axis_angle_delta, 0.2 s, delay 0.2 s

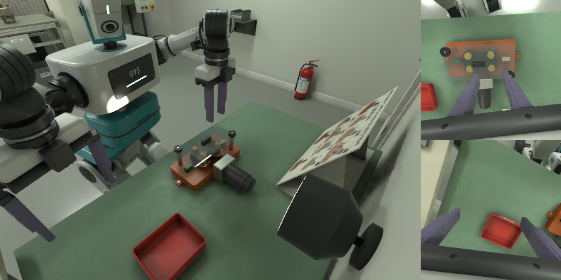R 357 -408 222, 0 0 -100, 0 100 0, 128. L 444 17 205, -1 0 -100, 20 98 -1, 49. Base. Camera 692 -508 575, -35 69 -64, 89 45 -1

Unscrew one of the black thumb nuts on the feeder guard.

right position: 0.0 0.0 0.0
left position: 4.1 4.2 -3.7; rotation: 0.00 -0.03 -1.00 5.7; gripper: 4.7
base: 0.0 0.0 0.0
